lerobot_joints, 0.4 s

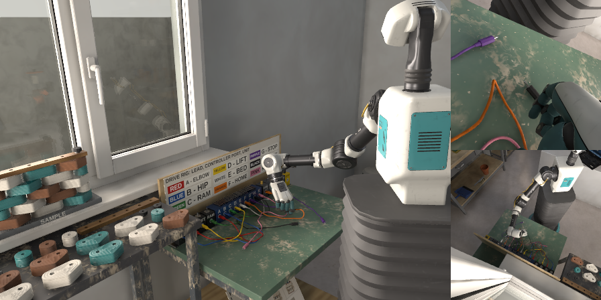R joints 15 42 59 -124 102 39, 344 -423 32, 6 -17 -98, -52 83 -18, 25, tips 16 19 107, 16 75 108, 6 44 74, -10 40 66, -22 39 59. Torso joints 346. Base. Camera 362 1042 783, 15 -94 -30, -99 -14 -4
{"j1.pos": 15.5, "j2.pos": 41.7, "j3.pos": 59.4, "j4.pos": -124.2, "j5.pos": 102.4, "j6.pos": 38.9, "grip.pos": 26, "thumb_x.pos": 16.1, "thumb_y.pos": 19.0, "thumb_z.pos": 106.6, "index_x.pos": 16.3, "index_y.pos": 74.6, "index_z.pos": 107.6, "middle_x.pos": 6.4, "middle_y.pos": 43.8, "middle_z.pos": 74.3, "ring_x.pos": -9.9, "ring_y.pos": 40.1, "ring_z.pos": 65.7, "little_x.pos": -21.5, "little_y.pos": 38.8, "little_z.pos": 59.5, "t1.pos": 346.3, "forward.pos": 0.0, "left.pos": 0.0, "turn_left.pos": 0.0}

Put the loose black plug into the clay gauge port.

{"j1.pos": 16.9, "j2.pos": 36.4, "j3.pos": 57.3, "j4.pos": -121.4, "j5.pos": 108.9, "j6.pos": 60.8, "grip.pos": 26, "thumb_x.pos": 16.2, "thumb_y.pos": 19.2, "thumb_z.pos": 106.6, "index_x.pos": 16.0, "index_y.pos": 75.6, "index_z.pos": 107.4, "middle_x.pos": 6.4, "middle_y.pos": 43.9, "middle_z.pos": 73.7, "ring_x.pos": -10.0, "ring_y.pos": 40.2, "ring_z.pos": 65.8, "little_x.pos": -21.4, "little_y.pos": 39.4, "little_z.pos": 59.2, "t1.pos": 346.3, "forward.pos": 0.1, "left.pos": -0.1, "turn_left.pos": 0.0}
